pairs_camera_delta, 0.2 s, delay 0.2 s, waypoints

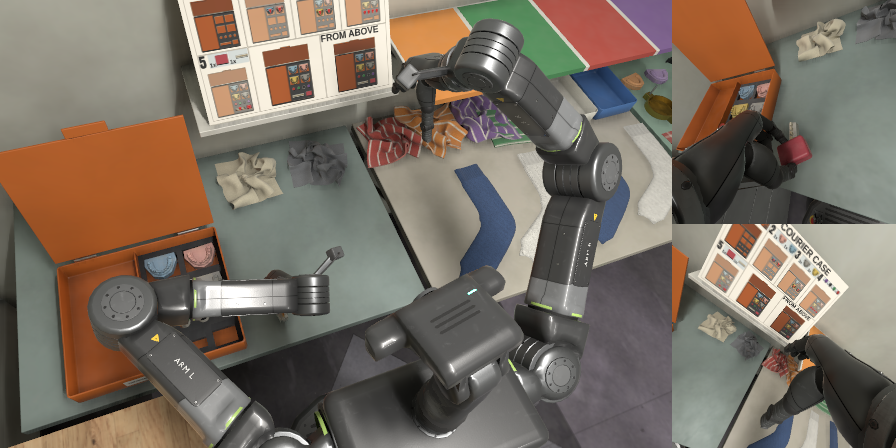R 132 -197 823, -7 51 86, -34 -82 46, 96, tips 15 -12 123, 21 106 124, 4 106 125, -13 107 122, -28 104 102. L -104 164 1057, 9 50 86, 82 46 -35, 18, tips 15 -24 124, 16 -69 125, 7 -45 63, -10 -42 56, -22 -41 51. Base. Camera 1901, 7 -51 -86

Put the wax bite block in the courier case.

R: position x=+0 y=+0 z=-1 rotation rx=+0.0 ry=+0.0 rz=-0.1 thumb thumb_x=+0 thumb_y=+0 thumb_z=+0 | L: position x=-53 y=+12 z=-19 rotation rx=-1.4 ry=+10.1 rz=+12.2 grip=-15 thumb thumb_x=+4 thumb_y=-24 thumb_z=-7 index index_x=+3 index_y=+25 index_z=-9 middle middle_x=+0 middle_y=+0 middle_z=+0 ring ring_x=+0 ring_y=-1 ring_z=-1 little little_x=+1 little_y=+1 little_z=+1 | base forward=+0 left=+0 turn_left=+0.0
